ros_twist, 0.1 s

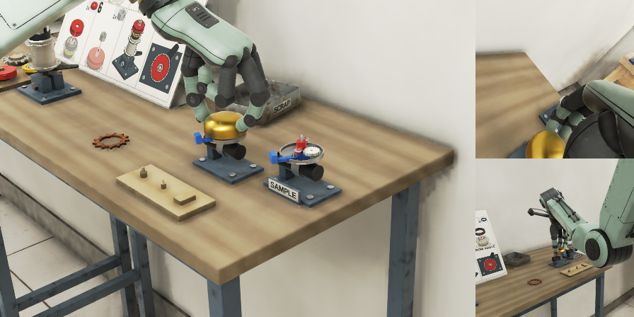R 558 -336 84, 1 1 -100, 18 -98 0, 47, tips 18 23 148, 31 89 150, 8 89 150, -13 50 71. Camera -194 -957 484, 70 56 -43, 61 -79 -5

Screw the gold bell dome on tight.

twist: {linear: {x: 0.003, y: -0.007, z: 0.001}, angular: {x: 0.00, y: 0.05, z: -1.45}}
gripper: {position: 0.033}
thumb: {thumb_x: 0.005, thumb_y: -0.016, thumb_z: -0.001}
index: {index_x: -0.003, index_y: 0.013, index_z: 0.002}
middle: {middle_x: 0.000, middle_y: 0.000, middle_z: 0.000}
ring: {ring_x: 0.000, ring_y: 0.000, ring_z: 0.000}
